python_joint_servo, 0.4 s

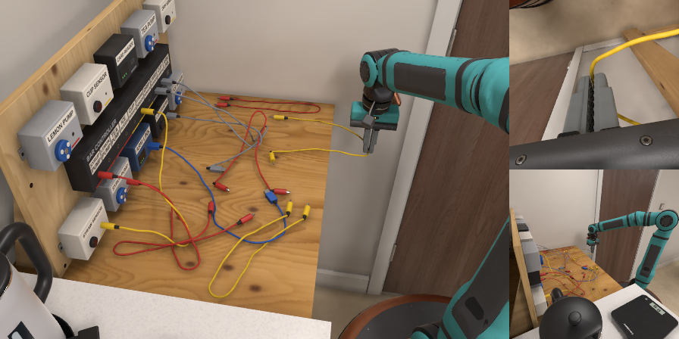R joints 85 -10 122 0 68 26, 99 -470 -7, -1 1 -100, 94 -35 -1, 3. Camera 555 428 738, -13 -75 -65, -98 18 -1
arm.servo_j([1.487, -0.166, 2.126, -0.004, 1.186, 0.448])
arm.gripper.move(0.003)

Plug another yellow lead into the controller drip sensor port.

arm.servo_j([1.490, -0.167, 2.128, 0.004, 1.184, 0.441])
arm.gripper.move(0.024)
